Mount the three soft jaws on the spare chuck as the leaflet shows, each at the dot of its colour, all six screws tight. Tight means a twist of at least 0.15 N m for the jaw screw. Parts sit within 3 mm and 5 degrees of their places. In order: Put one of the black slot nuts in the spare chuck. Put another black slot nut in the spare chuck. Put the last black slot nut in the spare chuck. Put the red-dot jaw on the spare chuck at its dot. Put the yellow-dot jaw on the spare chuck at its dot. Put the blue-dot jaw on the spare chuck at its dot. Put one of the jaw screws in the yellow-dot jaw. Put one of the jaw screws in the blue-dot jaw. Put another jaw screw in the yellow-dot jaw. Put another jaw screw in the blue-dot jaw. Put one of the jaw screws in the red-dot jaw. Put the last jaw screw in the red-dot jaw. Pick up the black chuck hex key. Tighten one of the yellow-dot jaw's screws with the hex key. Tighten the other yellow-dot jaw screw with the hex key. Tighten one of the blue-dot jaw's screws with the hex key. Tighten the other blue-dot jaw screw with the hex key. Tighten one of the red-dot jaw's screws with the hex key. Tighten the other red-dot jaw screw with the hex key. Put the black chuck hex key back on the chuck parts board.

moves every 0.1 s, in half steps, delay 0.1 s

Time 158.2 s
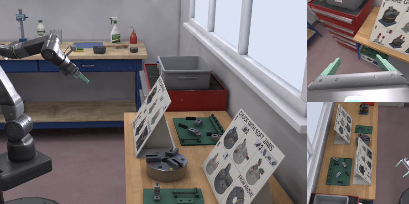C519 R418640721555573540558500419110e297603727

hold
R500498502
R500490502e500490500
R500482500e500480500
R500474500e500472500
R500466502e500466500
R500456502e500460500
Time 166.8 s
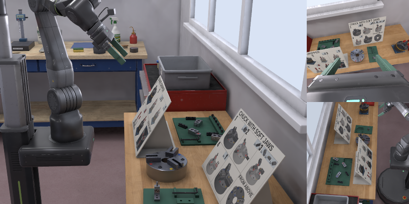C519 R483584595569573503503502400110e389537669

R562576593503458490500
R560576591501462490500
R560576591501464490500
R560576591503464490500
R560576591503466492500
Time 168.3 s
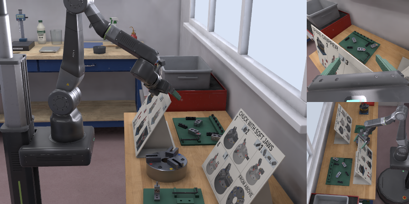C519 R526639658551564557574500433110e433534642

hold
hold
hold
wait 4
R502472504500500500460
R509446511500500500460
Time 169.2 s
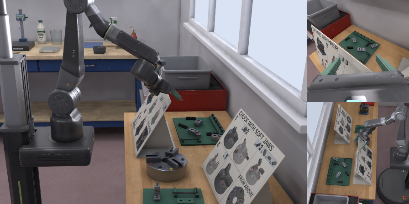C519 R526639658551564557574500433110e433534642

R528442529500500500460
R551460548
R573496565500500500460
R585530578496496497460
R583556580476480489477
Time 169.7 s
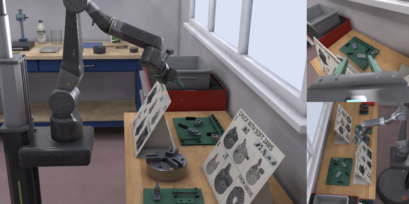C519 R539631670551565557575500433043e439535646

R577568579455460482500
R567570580445444479500
R557570581439434478500
R545566581439428478500
R535562580441426481500
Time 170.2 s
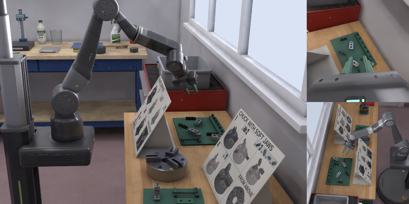C519 R557647689540579546591469474031e459543657

R526560579446422487500
R522558578448420491500
R517556581453418494500
R509556584455416498500
R507560586460414503500
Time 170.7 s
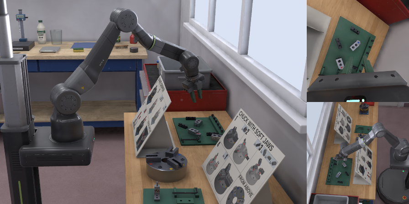C519 R566665714520595523570470565031e478563681

R505566588465414509500
R505574586469418510500
R504580578475428511500
R503574556485450510500
R502562530493474505500
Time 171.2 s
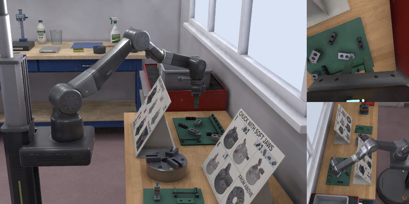C519 R568685736501600502507498600031e490591701

R499532510498490500500
hold
R498496498
hold
hold
